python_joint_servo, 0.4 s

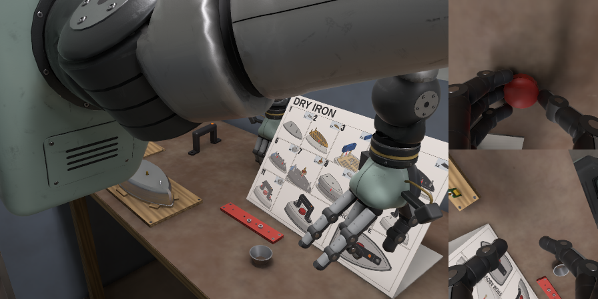R joints 126 63 -133 134 -72 4 1, 381 -311 177, 0 0 -100, -90 43 0, 36, tips 0 -28 145, 23 102 130, 0 26 146, -23 102 129. L joints 85 3 -132 33 -59 31 -48, 692 177 25, 0 0 -100, 100 1 0, 36, tips 0 25 144, 23 -20 145, 0 -29 147, -23 -19 145. Torso joints 774. Base. Camera -77 -509 550, 58 69 -43, 76 -65 -1
right.servo_j([2.195, 1.101, -2.327, 2.338, -1.251, 0.062, 0.013])
right.gripper.move(0.036)
right.move_thumb(0.000, -0.028, 0.145)
right.move_index(0.023, 0.102, 0.130)
right.move_middle(0.000, 0.026, 0.146)
right.move_ring(-0.023, 0.102, 0.129)
left.servo_j([1.480, 0.052, -2.307, 0.584, -1.022, 0.535, -0.840])
left.gripper.move(0.036)
left.move_thumb(0.000, 0.025, 0.144)
left.move_index(0.023, -0.020, 0.145)
left.move_middle(0.000, -0.029, 0.147)
left.move_ring(-0.023, -0.019, 0.145)
torso.move(0.774)
base.move(0.000, 0.000, 0.000)

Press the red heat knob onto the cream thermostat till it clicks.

right.servo_j([2.195, 1.100, -2.326, 2.341, -1.251, 0.062, 0.016])
right.move_index(0.023, 0.102, 0.129)
right.move_ring(-0.023, 0.103, 0.129)
left.servo_j([1.659, 0.225, -2.167, 0.929, -1.135, 0.404, -0.793])
left.gripper.move(0.021)
left.move_thumb(0.000, 0.015, 0.141)
left.move_index(0.023, -0.019, 0.145)
left.move_middle(0.000, -0.015, 0.144)
